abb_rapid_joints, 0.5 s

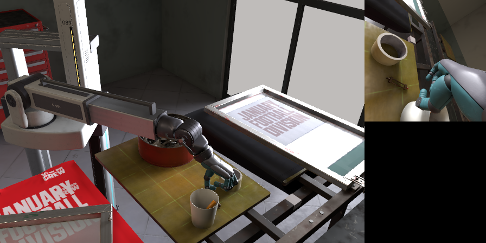R joints -66 95 258 3 -55 -31, 390 788 77, 29 1 -96, -1 100 1, 10, tips 17 27 104, 17 68 105, 6 36 87, -9 32 78, -18 32 70. Torso joints 674. Camera 1261 740 896, -84 -8 -54, -11 99 2
MoveAbsJ [-66.0,95.0,258.0,3.2,-54.5,-31.0], vmax, fine, tool0;
g_MoveTo 9.9;
Set_thumb [17.1,27.0,104.0];
Set_index [17.5,68.0,105.3];
Set_middle [6.5,35.9,87.1];
Set_ring [-9.1,31.6,78.3];
Set_little [-18.3,32.1,70.3];
Set_torso [674.2];

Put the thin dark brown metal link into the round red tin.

MoveAbsJ [-66.7,91.7,234.6,4.8,-45.3,-50.0], vmax, fine, tool0;
g_MoveTo 9.8;
Set_thumb [17.1,26.6,104.2];
Set_index [17.3,68.0,105.3];
Set_middle [6.5,36.0,87.4];
Set_ring [-8.3,31.5,78.0];
Set_little [-17.5,32.7,71.0];
